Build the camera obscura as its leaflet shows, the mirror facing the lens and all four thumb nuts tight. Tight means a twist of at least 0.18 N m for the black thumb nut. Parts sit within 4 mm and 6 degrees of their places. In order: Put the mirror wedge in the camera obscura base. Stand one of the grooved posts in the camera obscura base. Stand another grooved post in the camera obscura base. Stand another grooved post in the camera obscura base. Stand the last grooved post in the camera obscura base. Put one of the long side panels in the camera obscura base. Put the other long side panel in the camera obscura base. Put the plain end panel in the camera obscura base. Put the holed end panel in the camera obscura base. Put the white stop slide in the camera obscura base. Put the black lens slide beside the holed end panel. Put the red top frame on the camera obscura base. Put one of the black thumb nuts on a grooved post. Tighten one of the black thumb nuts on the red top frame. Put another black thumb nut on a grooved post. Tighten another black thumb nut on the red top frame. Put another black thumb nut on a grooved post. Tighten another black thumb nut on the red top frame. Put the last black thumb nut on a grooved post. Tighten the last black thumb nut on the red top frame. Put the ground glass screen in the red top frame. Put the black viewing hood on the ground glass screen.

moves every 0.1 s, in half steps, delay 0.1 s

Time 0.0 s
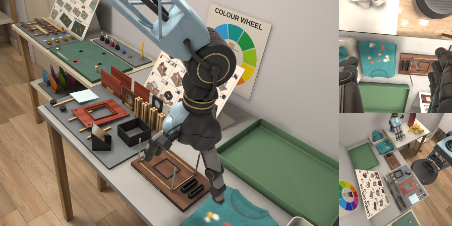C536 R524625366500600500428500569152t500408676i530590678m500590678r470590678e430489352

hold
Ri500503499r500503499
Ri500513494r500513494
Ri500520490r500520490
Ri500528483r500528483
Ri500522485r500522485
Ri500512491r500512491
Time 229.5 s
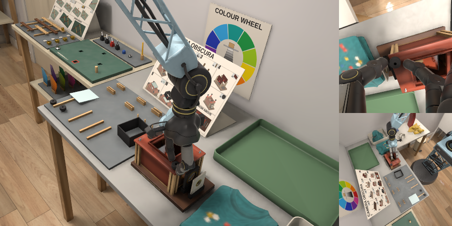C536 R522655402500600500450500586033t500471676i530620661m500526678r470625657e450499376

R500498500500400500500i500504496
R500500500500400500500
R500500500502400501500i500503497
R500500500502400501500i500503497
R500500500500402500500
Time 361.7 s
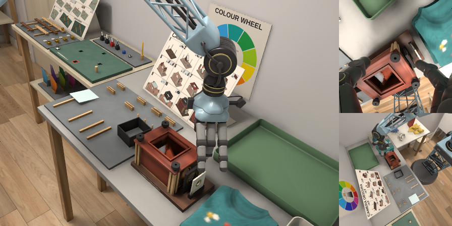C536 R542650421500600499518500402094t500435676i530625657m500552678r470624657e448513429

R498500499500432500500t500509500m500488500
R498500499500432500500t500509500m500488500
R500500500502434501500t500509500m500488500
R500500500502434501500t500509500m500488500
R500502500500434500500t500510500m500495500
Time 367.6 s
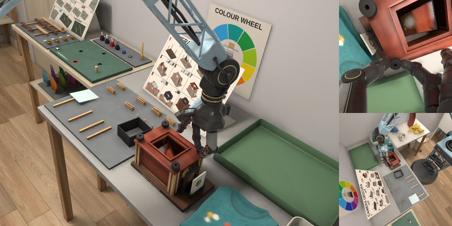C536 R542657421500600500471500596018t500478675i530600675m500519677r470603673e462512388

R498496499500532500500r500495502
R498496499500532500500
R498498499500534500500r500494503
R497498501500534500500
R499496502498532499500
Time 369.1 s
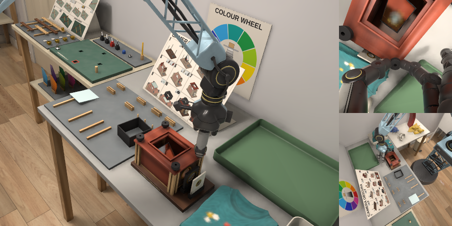C536 R542658421499600500524500597014t500480675i530600675m500517676r470596676e460511394

hold
R500498500t500524489m500466482r500499500
R500496500t500511496m500483494
R500494500t500500499m500499500r500501500
R499490502t500500499m500499500r500501500
R497486501t500500499m500499499
R498486499
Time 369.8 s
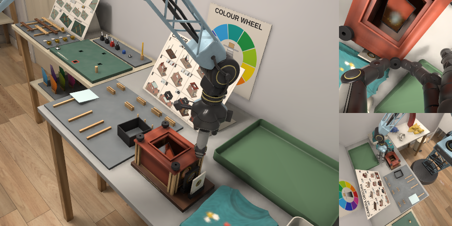C536 R542657421499600500524500597021t500476676i530600675m500520678r470596676e460511394

R500490500500498500500t500501499m500499498
R500496500t500497500m500502499
R498500499500498500500t500497500
R498500499500498500500i500508495m500504501r500509495
Rt500497501i500514491m500504501r500517490
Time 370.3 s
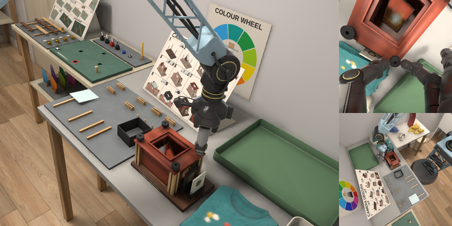C536 R541655421500600500522500597024t500474675i530600675m500522676r470596676e459509394

Ri500519487r500520487
Ri500515489m500503501r500516489
Ri500511491r500513490
Rt500499500i500507494
Rr500505496
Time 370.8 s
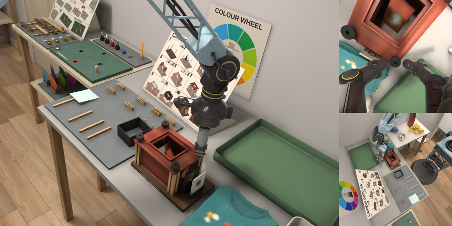C536 R541655421500600500522500598030t500472676i530621660m500526678r470620660e459510394

Rr500503498
hold
R501500498
hold
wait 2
R499510502
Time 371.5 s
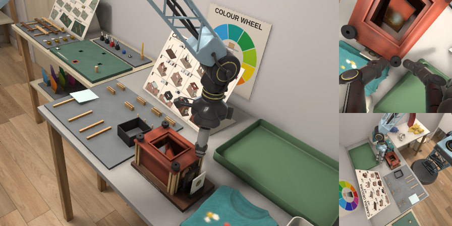C536 R542655421500600500522500597031t500472676i530624657m500526678r470625657e459510394

R500518500
R500514500
hold
hold
hold
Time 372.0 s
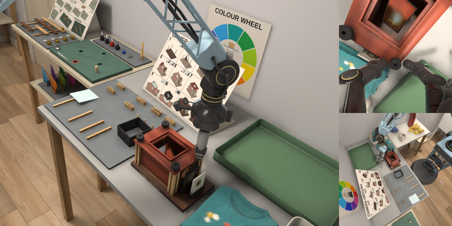C536 R542657421500600500522500597031t500472676i530624657m500526678r470625657e460511394

Rt500501500m500499500
Rt500505500m500495500
hold
Rm500495500
Rt500504500m500495500
R500500500t500504499m500492498
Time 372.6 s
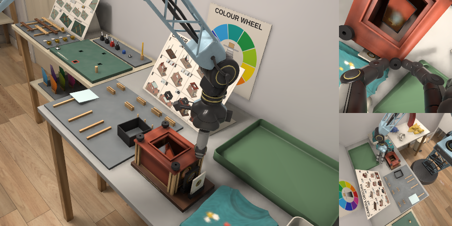C536 R542657421500600500522500597022t500476676i530624657m500522678r470625657e460511394

Rt500515494i500495505m500477490r500497503
Rt500525489i500493506m500463480r500493506
Rt500528487i500493506m500459477r500492507
Rt500528487i500492506r500492506
Ri500492506r500492506
R500498500498500499500i500492506r500492506
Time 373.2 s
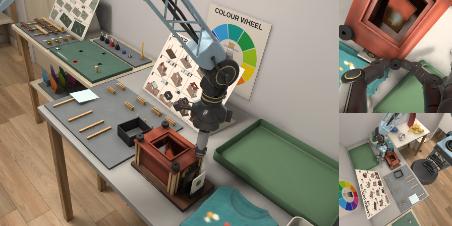C536 R542657421500600500522500598018t500478675i530614666m500520677r470614666e460511394

Ri500492505r500492505
Ri500493505r500493504
hold
Ri500496502r500494503
Ri500502499r500493504
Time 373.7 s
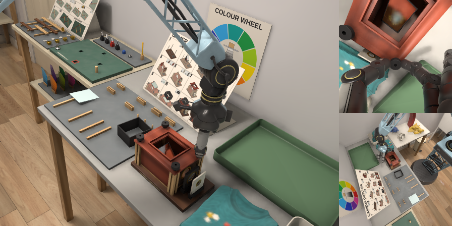C536 R542657421500600500522500598018t500478675i530605673m500520677r470604672e460511394

hold
R500496500i500499500r500495502
Ri500499500
hold
Ri500496502r500498501
R500498500500506500500
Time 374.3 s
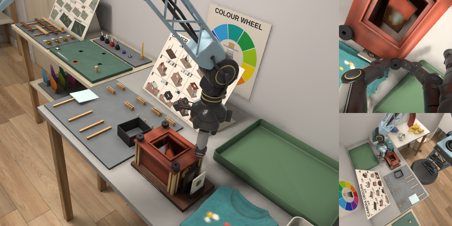C536 R542657421500600500522500598018t500478675i530605671m500520677r470597675e460511394

R500498500500520500500i500494503r500498501
R500496500500528500500
R502496501500530500500i500497501
R503498499500532500500i500496501
R503498499498532499500
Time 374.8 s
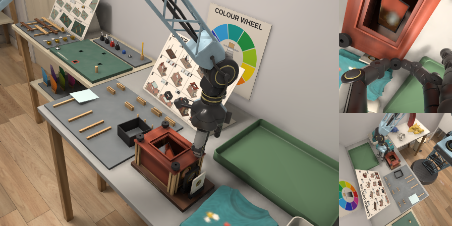C536 R542657421500600500538500592019t500478675i530598675m500520677r470595676e459511396

R503498499498528499500
R503498499500520500500
R503498497501514498500
R503498497501512498500
R502498496500512500500
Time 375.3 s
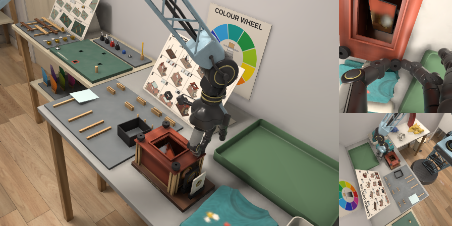C536 R542657421500600500557500582018t500478675i530595676m500519677r470595676e459511399

R503498497498512499500
R503498497498516499500
R501498498500524500500
R501498498500526500500
R502498496500520500500
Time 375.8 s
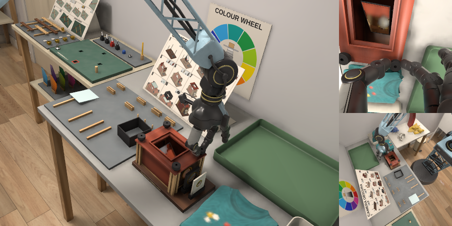C536 R542657422500600500569500572018t500479675i530595676m500519677r470595676e458510401

R502498496500514500500
R502498496498512499500
R503498497498512499500
R502500496500512500500t500518492i500499501m500475487
R501502498500516500500m500475487
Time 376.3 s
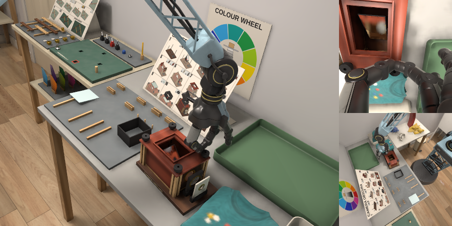C536 R542657422500600500578500563000t500489671i530595676m500503670r470595676e458510403

R501502498500522500500t500492505i500529481m500512508r500530481
R499506497499528502500t500495505i500530481m500509507
R499508497499530502500t500498503m500505505
R499508497500530500500t500501502m500499502
R502502501500492500500t500503501m500496500
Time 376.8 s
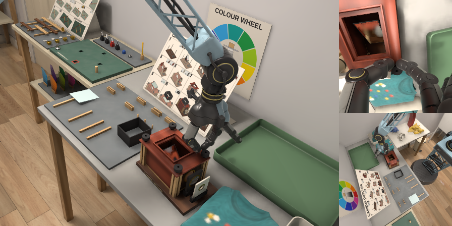C536 R542656422500600500590500543003t500485675i530624657m500511678r470623659e456510406

R503502499t500503501m500496500
Rt500504500
Rt500505498i500499500m500491496r500501499
Rt500516492i500496503m500475486r500498502
Rt500525486i500493506m500461475r500494505
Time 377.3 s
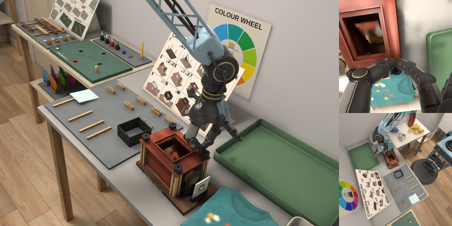C536 R542655422500600500587500549000t500489675i530623659m500506677r470623658e457510405

Rt500527485i500493506m500461474r500491507
Ri500494504m500463475r500491507
Rt500525486i500496503
Rt500516491i500502499m500474484r500503497
R501500498t500498498m500499496
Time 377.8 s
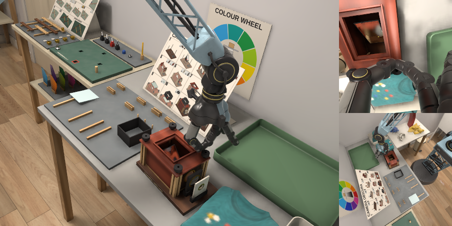C536 R542656421500600500587500548000t500491674i530609670m500504676r470610669e457510405

R513500486t500483501i500510492m500519501r500513489
R524502473t500481502i500509493m500522502r500513490
R522496474m500524504
R513494486500496500500t500492501m500523505r500506495
R505496493500464500500i500505496m500520504r500505496
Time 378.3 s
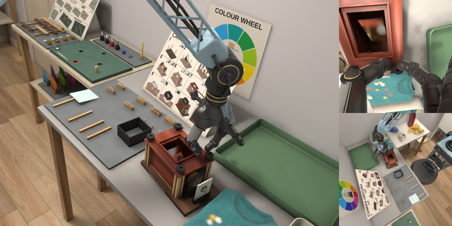C536 R544655419500600500587500549019t500475675i530618663m500517675r470619662e458511403

R500496500500424500500i500505495m500507501r500504496
R498496499500404500500m500497500r500503497
R500498500500406500500i500505496m500493499r500503498
R500500500500438500500i500503497r500504496
Ri500505496r500503497
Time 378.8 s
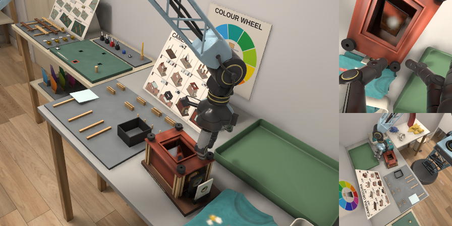C536 R545655417500600500535500594034t500472676i530622659m500529678r470623659e460511393

Ri500502498r500501499
Rm500499500
hold
hold
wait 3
R506504496
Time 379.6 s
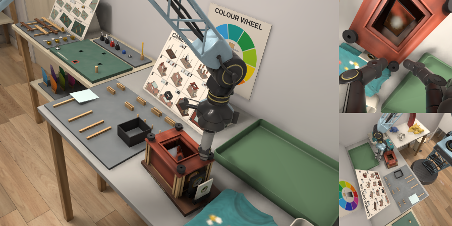C536 R545655417500600500531500595032t500472676i530625657m500527678r470625657e460511393

R515508491501500498500
R515512489
R509514493
R505510498
hold
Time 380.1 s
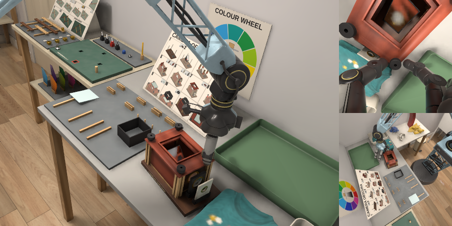C536 R548657416500600500531500595032t500472676i530625657m500527678r470625657e463513392

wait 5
Rt500501500
Rt500504500m500496500
Rt500505500
Rt500505500m500496500
Rt500505500m500496500
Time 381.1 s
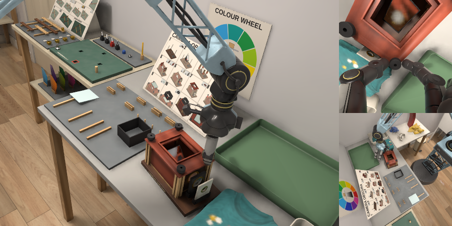C536 R548657416500600500531500595026t500475676i530625657m500523678r470625657e463513392

Rt500499500m500496500
Rt500501500m500499500
Rt500509497i500497502m500487496r500497502
Rt500521492i500493506m500471487r500493506
Rt500530486i500493506m500458477r500493506
Ri500492506r500492506
Ri500492506r500492506
